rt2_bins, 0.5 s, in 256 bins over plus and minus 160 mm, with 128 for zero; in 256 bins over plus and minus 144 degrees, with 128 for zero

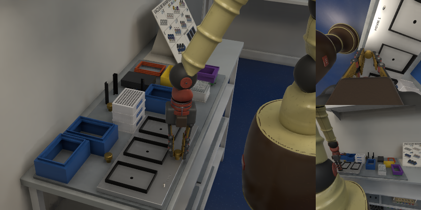R 439 100 927, 0 -1 -100, 99 11 0, 26. Base. Camera 443 1133 1752, 5 -84 -53, -100 -8 3

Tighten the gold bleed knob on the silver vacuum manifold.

0 128 128 128 128 128 75 214 128 128 128
